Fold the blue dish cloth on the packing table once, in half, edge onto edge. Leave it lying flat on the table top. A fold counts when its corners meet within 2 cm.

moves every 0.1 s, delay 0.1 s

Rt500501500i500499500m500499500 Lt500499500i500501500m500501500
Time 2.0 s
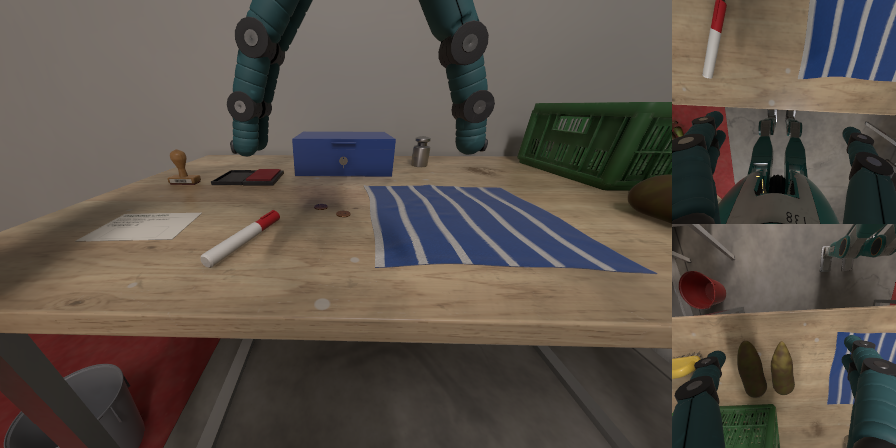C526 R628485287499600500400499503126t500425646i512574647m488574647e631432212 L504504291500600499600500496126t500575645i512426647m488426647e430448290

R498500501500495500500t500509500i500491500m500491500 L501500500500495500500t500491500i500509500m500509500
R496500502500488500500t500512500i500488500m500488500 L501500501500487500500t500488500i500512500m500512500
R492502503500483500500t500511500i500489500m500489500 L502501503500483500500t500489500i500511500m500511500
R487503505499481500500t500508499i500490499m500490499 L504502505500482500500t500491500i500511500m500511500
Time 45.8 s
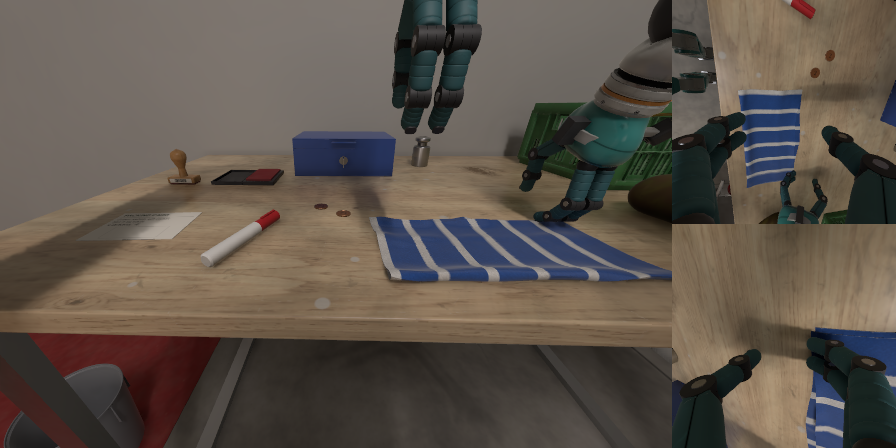C526 R583534339501591542499542409050t500466646i512533647m488533646e611443257 L519498314501599514502486599084t500551646i512450647m488450647e447439289

L500500500
Ri500501500m500501501
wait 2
Rm500502501
Ri500502500
hold
Rm500503501
R501501500
R501495500
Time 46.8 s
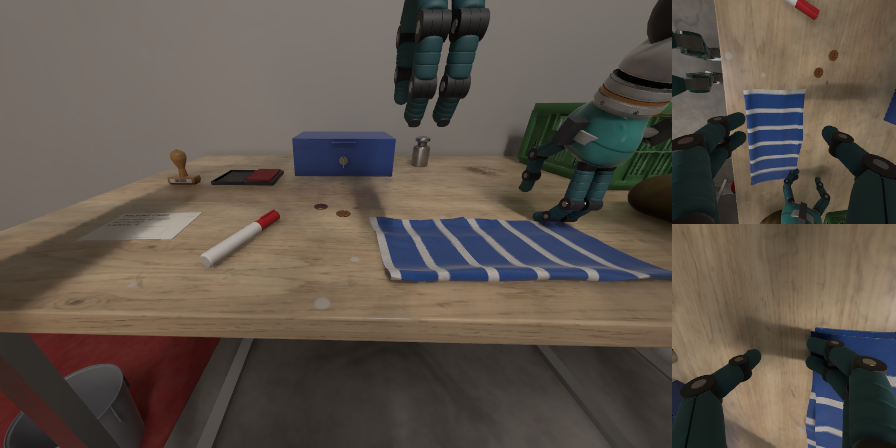C526 R583534339501591542499542409049t500466646i512533646m488532647e611443257 L519498314501599514502486599084t500551646i512450647m488450647e447439289

R500486499t500496500i500505501m500507500e498487496
R500473495498500500500m500505500e500483492
R499463489494500500500t500496500i500503500m500503499e504484488
R500458481490500501500t500495500i500504500m500503500e507486486
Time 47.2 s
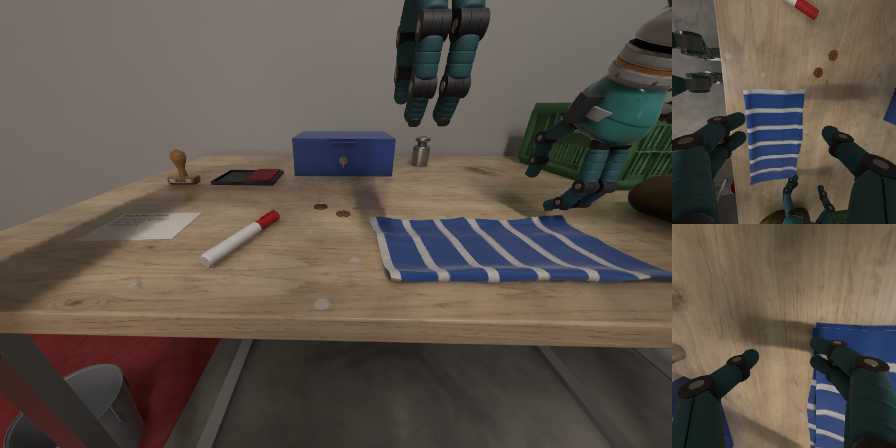C526 R583524337501592538498538408058t500463646i512537647m488538647e612438253 L519498314501599514502486599084t500551646i512450647m488450647e447439288

R500458476488500501500
R500460474488500500500t500494500i500505500m500505500
R499464474488500500500t500496500
R499473477489500500500
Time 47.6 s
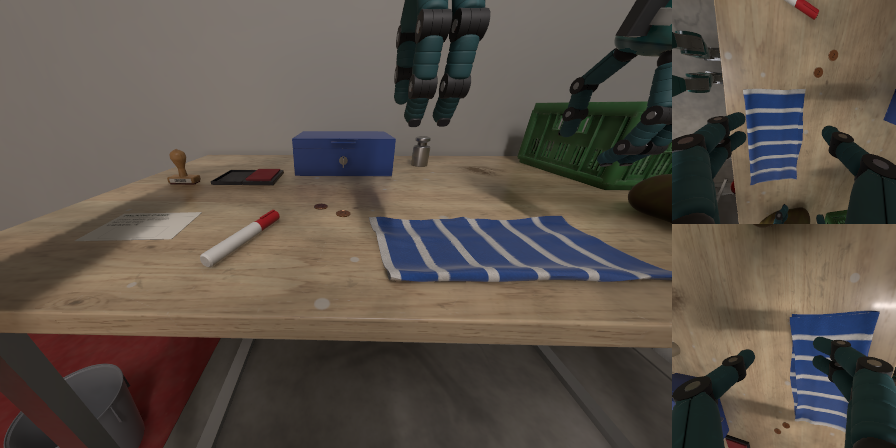C526 R582506325500598522498522402067t500457646i512541647m488542647e614431247 L519498314501599514502486599084t500551646i512450647m488450647e447439289

R500483483491500500500i500502500
R500492491
R500498497
hold
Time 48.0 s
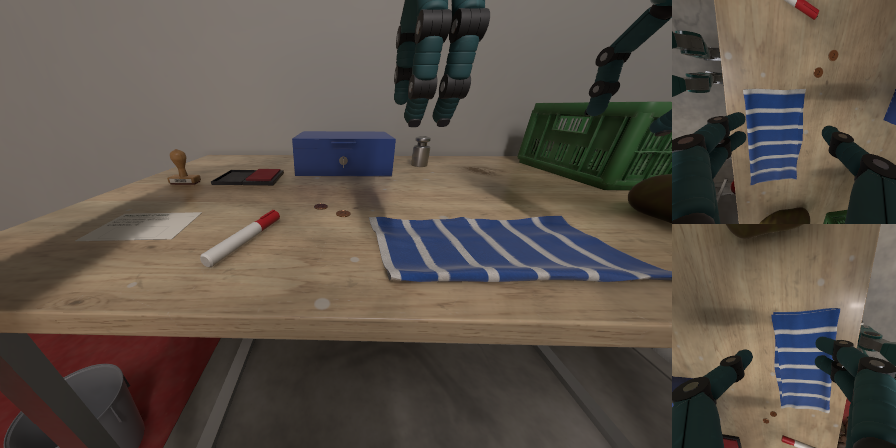C526 R582502320500599515498515401069t500456646i512543647m488543647e614430246 L519498314501599514502486599084t500551646i512450647m488450647e447439289

hold
hold
hold
hold
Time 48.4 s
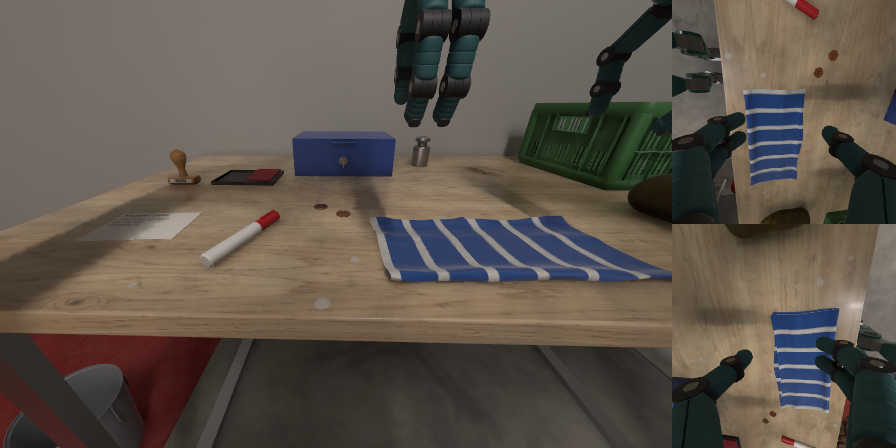C526 R582502320500599514498514401070t500456646i512543647m488543647e614430246 L519498314501599514502486599084t500551646i512450647m488450647e447439289

hold
hold
hold
hold
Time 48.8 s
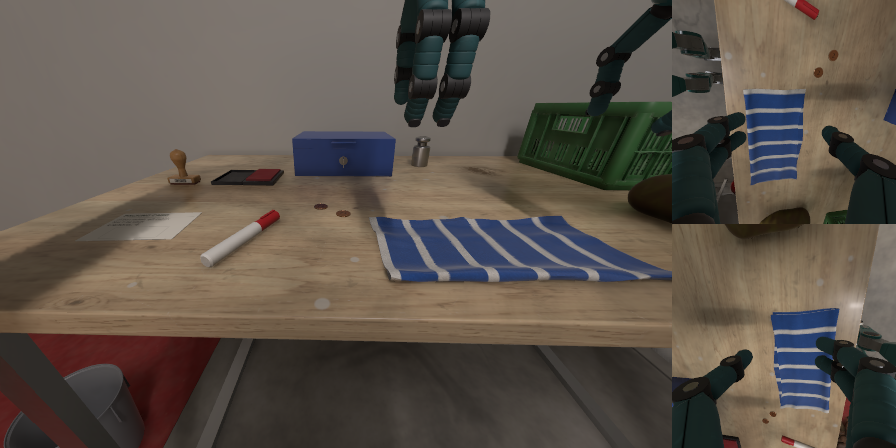C526 R582502320500599514498514401070t500456646i512543647m488543647e614430246 L519498314501599514502486599084t500551646i512450647m488450647e447439289

done
